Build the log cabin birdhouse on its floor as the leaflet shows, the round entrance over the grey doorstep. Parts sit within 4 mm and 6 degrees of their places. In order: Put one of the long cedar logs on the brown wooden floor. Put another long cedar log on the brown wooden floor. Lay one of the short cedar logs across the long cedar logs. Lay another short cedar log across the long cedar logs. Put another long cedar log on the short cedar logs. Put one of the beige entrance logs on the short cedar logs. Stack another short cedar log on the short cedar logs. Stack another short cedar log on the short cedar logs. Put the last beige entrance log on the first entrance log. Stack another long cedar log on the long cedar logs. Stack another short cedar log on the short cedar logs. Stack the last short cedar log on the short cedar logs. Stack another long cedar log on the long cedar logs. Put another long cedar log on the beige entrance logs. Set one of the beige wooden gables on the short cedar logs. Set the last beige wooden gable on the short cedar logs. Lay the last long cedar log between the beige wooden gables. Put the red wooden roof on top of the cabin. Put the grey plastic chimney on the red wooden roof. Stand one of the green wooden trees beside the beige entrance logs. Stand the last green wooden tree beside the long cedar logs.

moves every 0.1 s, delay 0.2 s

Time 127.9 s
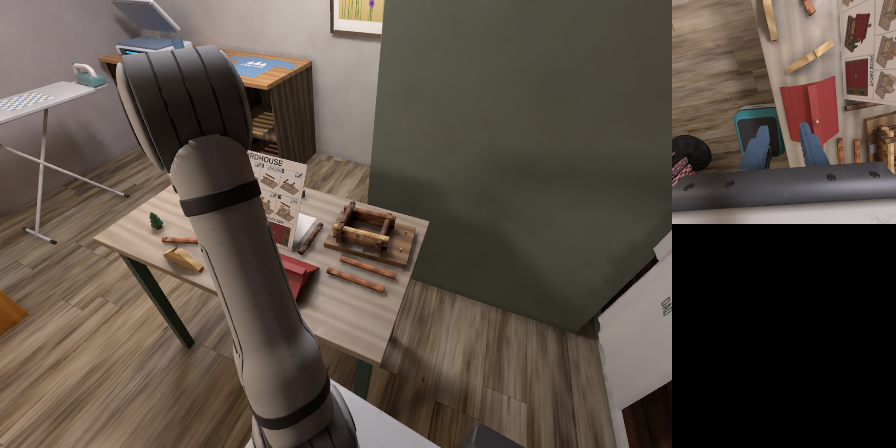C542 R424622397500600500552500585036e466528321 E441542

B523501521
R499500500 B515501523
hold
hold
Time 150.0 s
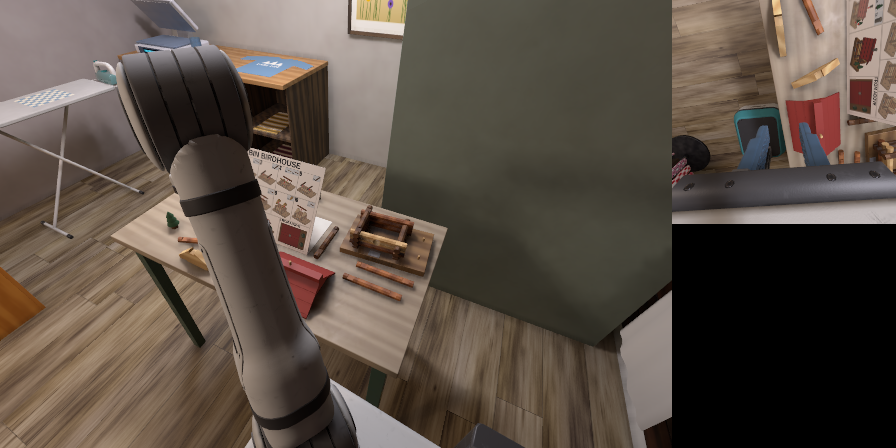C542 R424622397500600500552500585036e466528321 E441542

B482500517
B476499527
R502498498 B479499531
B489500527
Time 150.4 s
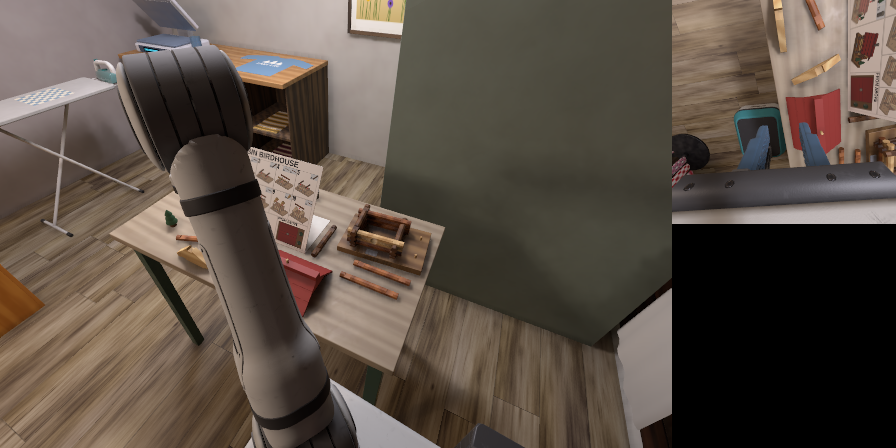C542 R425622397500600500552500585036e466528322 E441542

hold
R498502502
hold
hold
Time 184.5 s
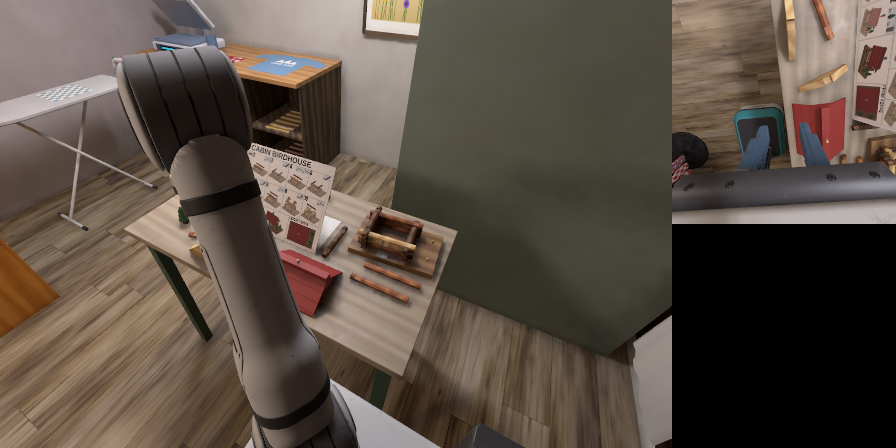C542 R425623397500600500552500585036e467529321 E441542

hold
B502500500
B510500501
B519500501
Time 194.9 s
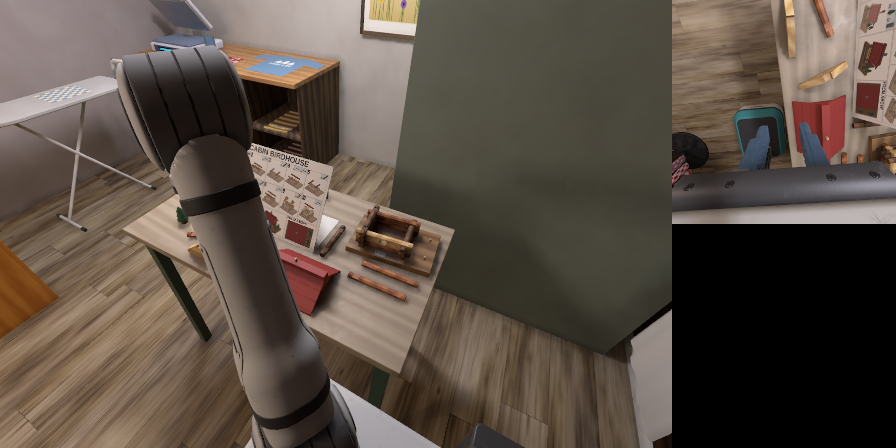C542 R424622397500600500552500585036e466528322 E441542

hold
B500500500
B500500507
B500500523
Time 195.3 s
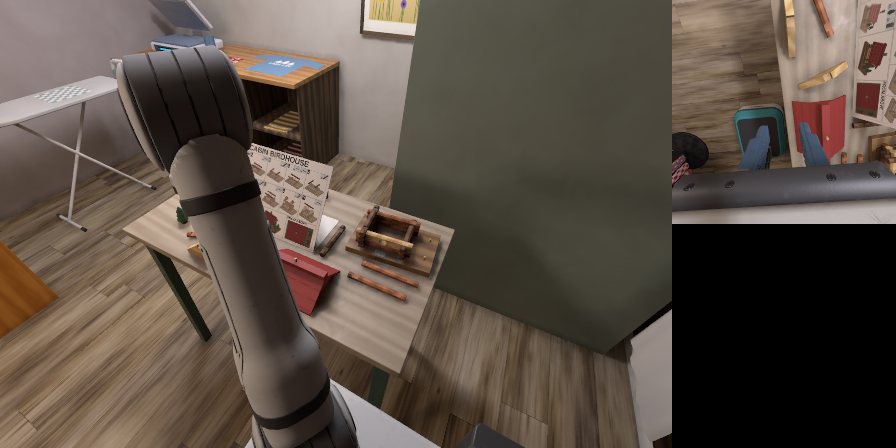C542 R424622397500600500552500585036e466528322 E441542

B500500545
R499500499 B500500563
R498500499 B500501571
R498500499 B500502565
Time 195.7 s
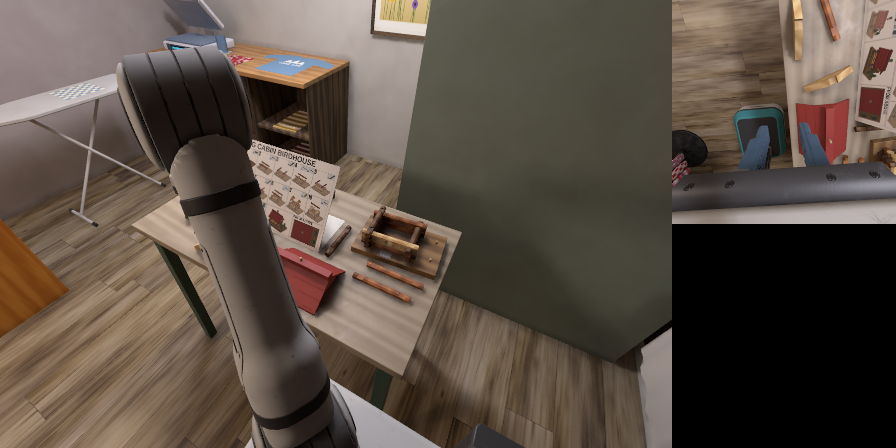C542 R424622397500600500552500585036e467528322 E441542

B500503547
R501500500
hold
R501500501
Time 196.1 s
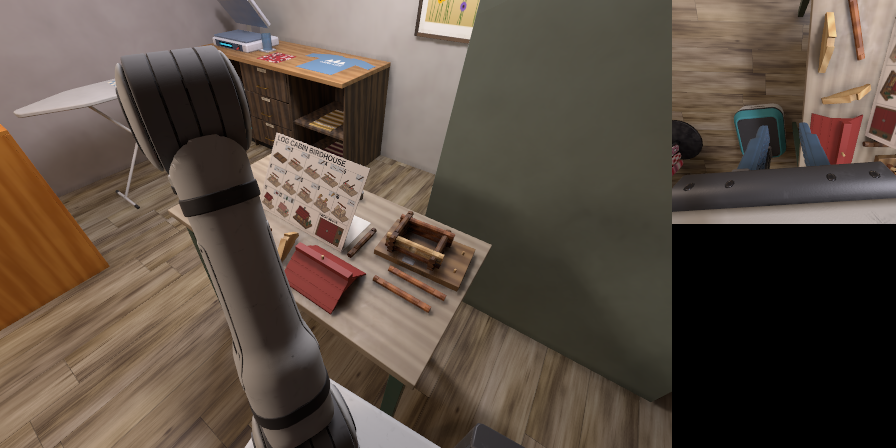C542 R424622397500600501552500585036e466528322 E441542

R501500501
hold
hold
hold
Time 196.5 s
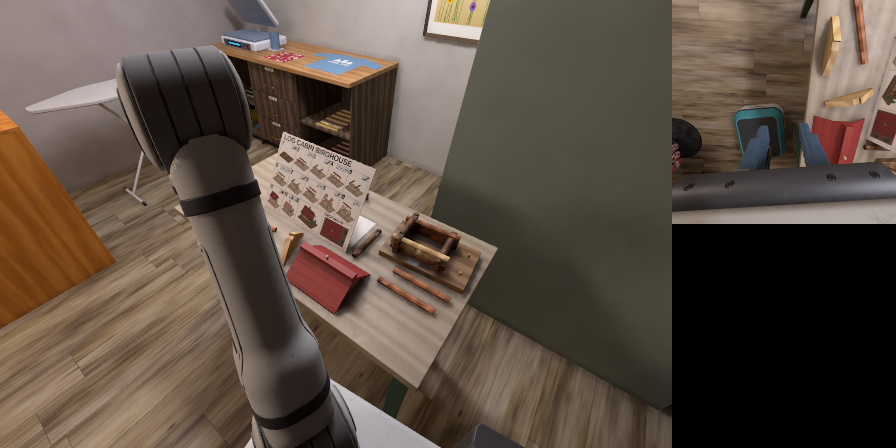C542 R424623397500600500552500585036e466528321 E441542

hold
B500500498
B500500487
B501500469
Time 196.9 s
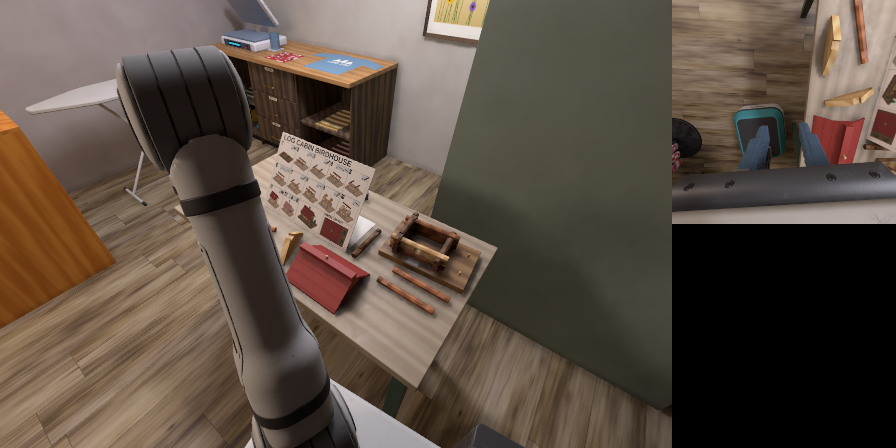C542 R424622397500600500552500585036e466528322 E441542

R501500501 B501500448
B501500434
R502500501 B501499431
B501498441
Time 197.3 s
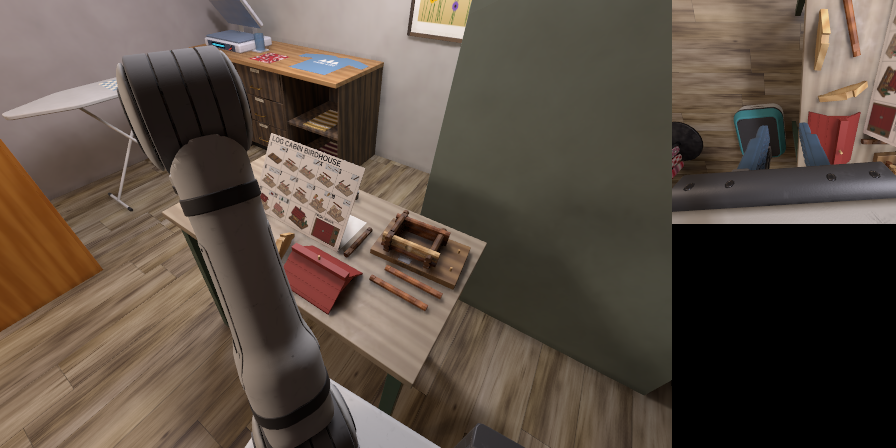C542 R424622397500600501552500585036e465529321 E441542

B501497458
hold
R499500499
R498500499
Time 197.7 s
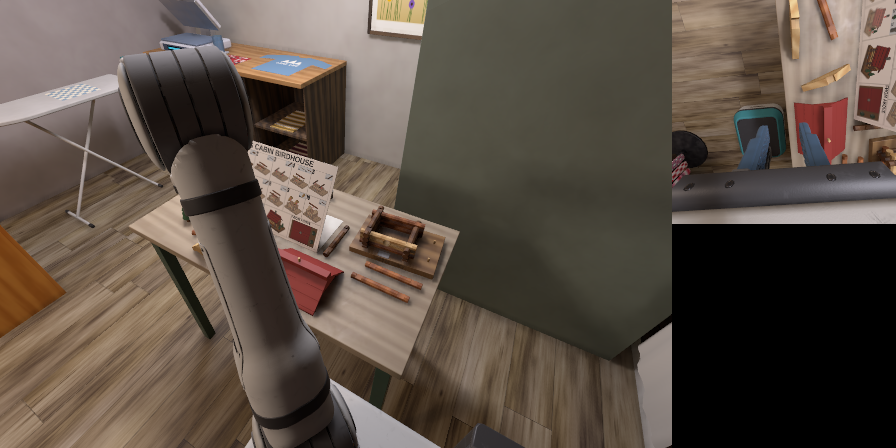C542 R425622397500600500552500585036e466529321 E441542

hold
hold
hold
hold
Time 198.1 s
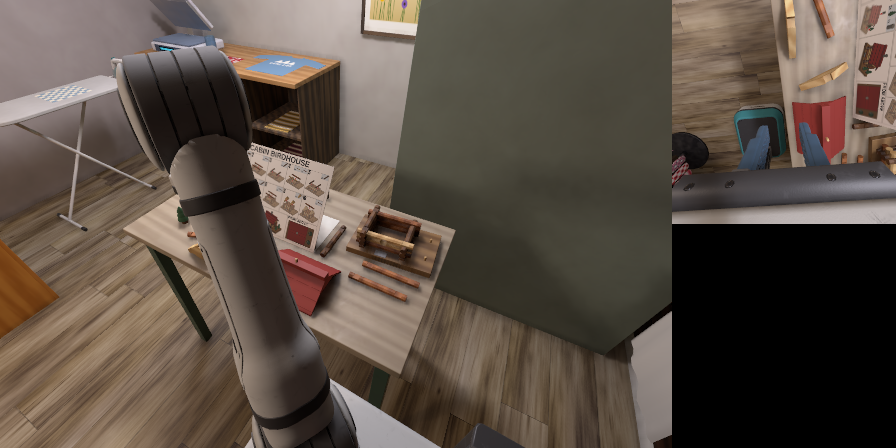C542 R424623397500600500552500585036e466529322 E441542

R500500500
hold
hold
B497500501
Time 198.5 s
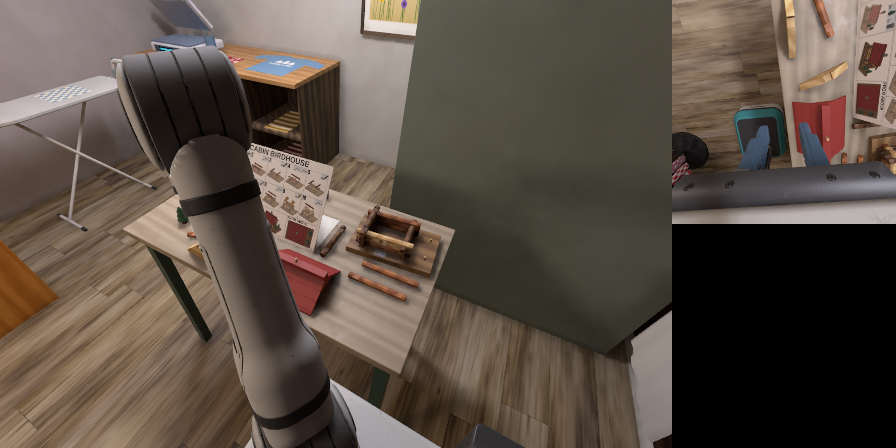C542 R424622397500600500552500585036e466528322 E441542

B488500503
B478500505
B476500505
B483501503
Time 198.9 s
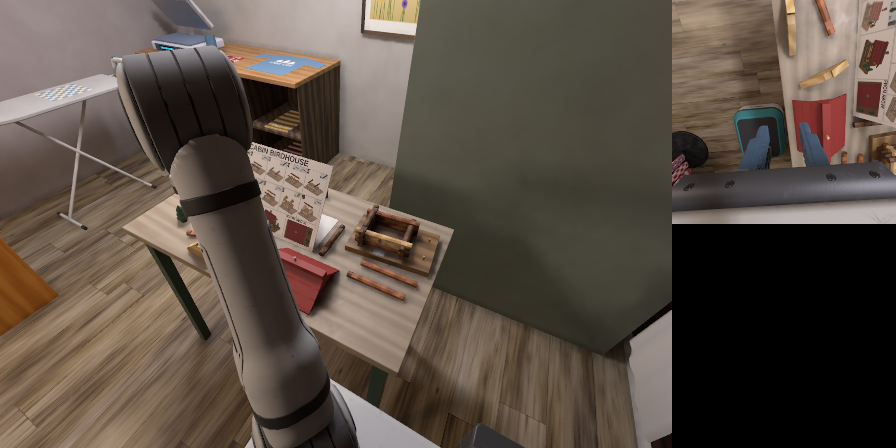C542 R425623397500600500552500585036e466529322 E441542

hold
hold
hold
hold
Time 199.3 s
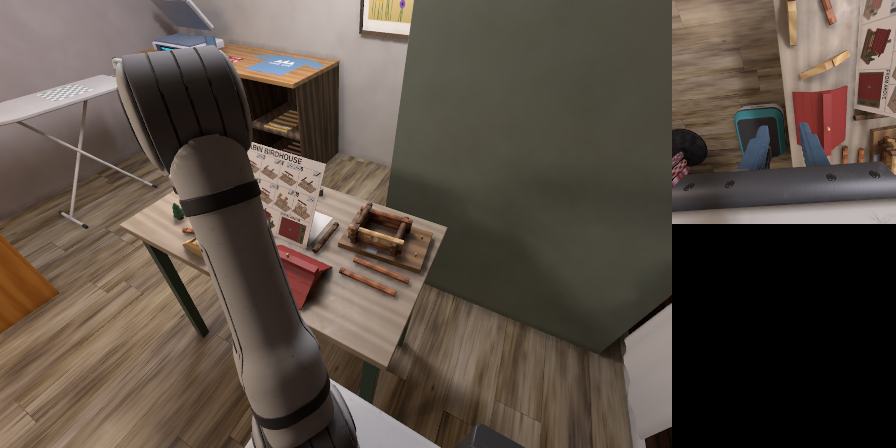C542 R424622397500600501552500585036e466528321 E441542

hold
hold
B501500500
B507500497
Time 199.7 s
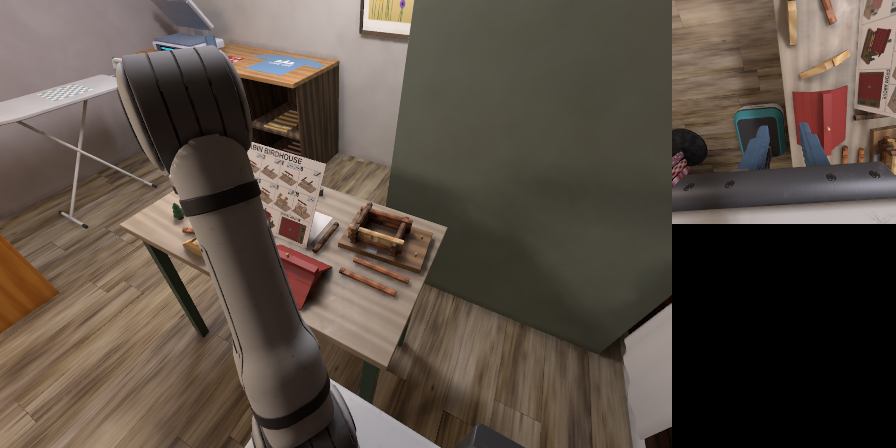C542 R424622397500600500552500585036e466528322 E441542

B516500494
B522500490
B521500488
B514500490
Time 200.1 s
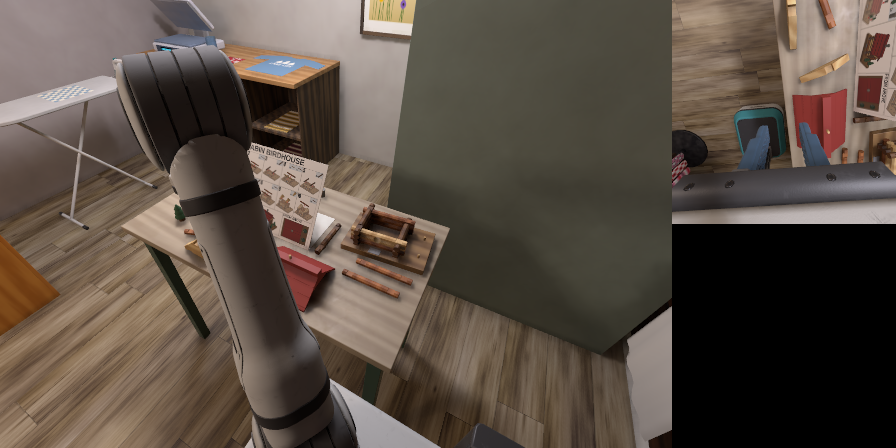C542 R424622397499600501552500585036e467528321 E441542

hold
hold
hold
hold
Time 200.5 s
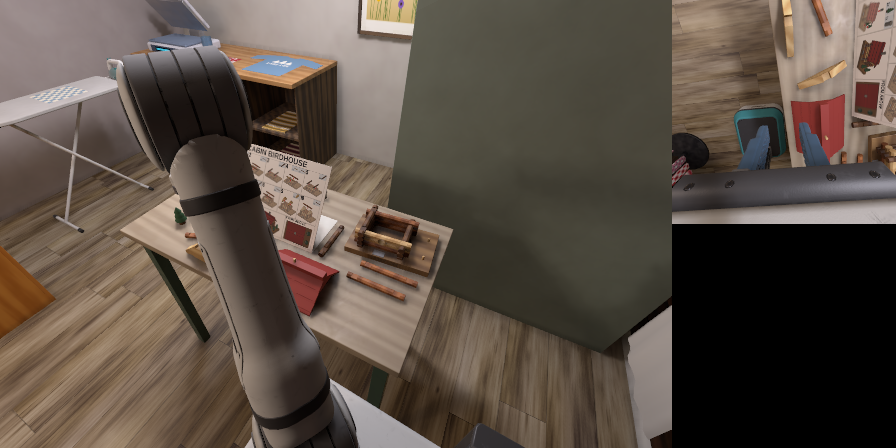C542 R424622397500600500552500585036e466528322 E441542

hold
hold
hold
hold
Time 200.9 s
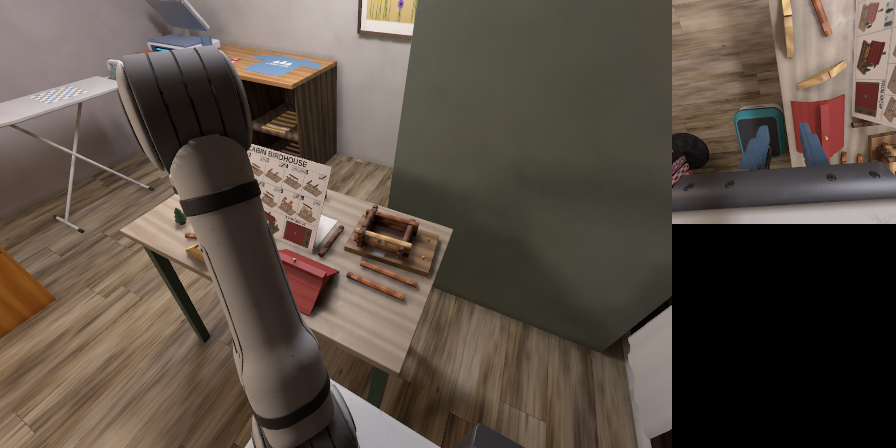C542 R424622397500600500552500585036e466528322 E441542

B502500500
B508500500
B517500500
B522500501
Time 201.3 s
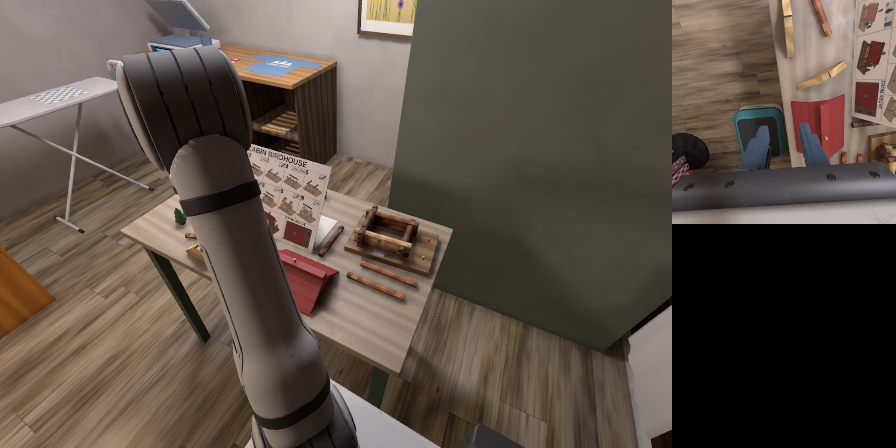C542 R424622397500600501552500585036e466528322 E441542

B520500503
B511501503
hold
hold
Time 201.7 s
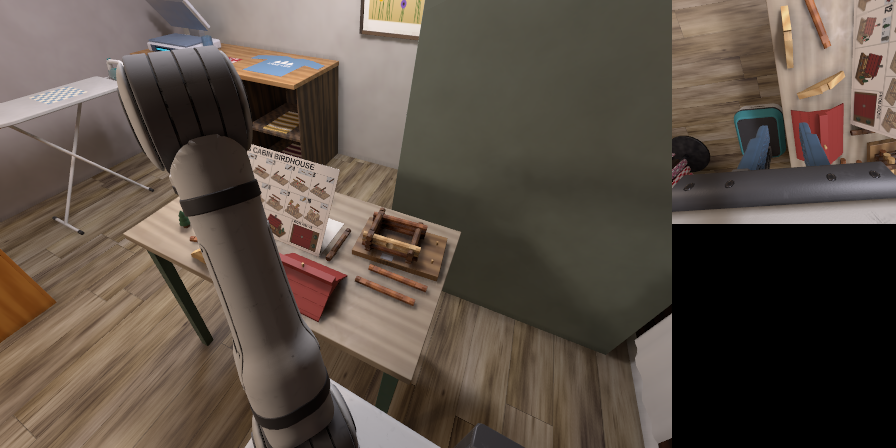C542 R425623397500600500552500585036e467529321 E441542

hold
hold
hold
hold
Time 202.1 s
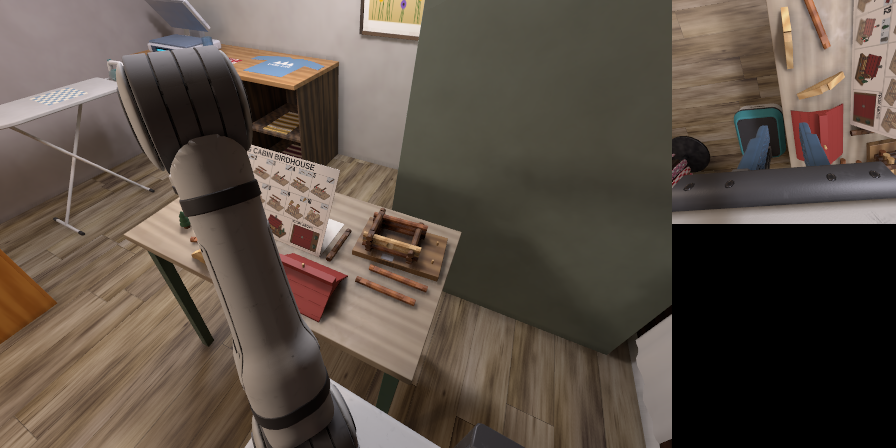C542 R424623397500600500552500585036e466528321 E441542

hold
hold
B497500499
B489500497
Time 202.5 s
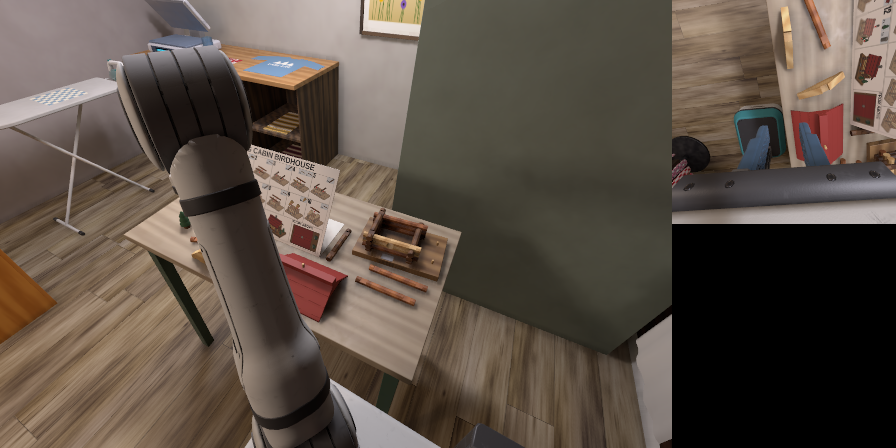C542 R424622397500600500552500585036e466528322 E441542

B480500494
B477500492
B483500491
hold
